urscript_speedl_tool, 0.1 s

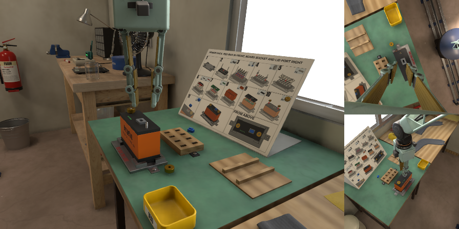R -68 157 567, 0 100 0, -100 0 3, 35. Camera 325, 1 34 94, 100 -2 0

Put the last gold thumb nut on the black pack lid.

speedl(in_tool([0.053, -0.037, -0.006, -0.01, -0.01, -0.68]), a=5)
rq_move(205)
